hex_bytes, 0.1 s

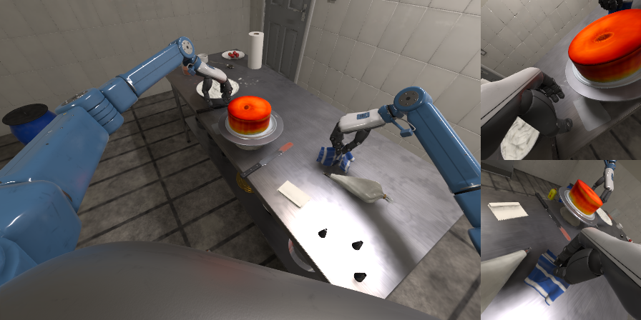R 430 577 571, 1 100 0, -92 1 40, 0, tips 21 56 177, 31 74 179, 6 73 178, -18 70 172, -39 73 155. L -114 520 862, 0 100 0, -91 0 -40, 60, tips 21 -26 177, 30 -107 178, 6 -107 178, -18 -108 172, -39 -110 155. Camera 652, 0 75 66, 100 0 0

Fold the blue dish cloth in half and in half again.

7DB78275884F7FF7FDFFF8008008008008008008008008008008008008008008008008018008008008008FB800800800800800800800800800800800800800800800
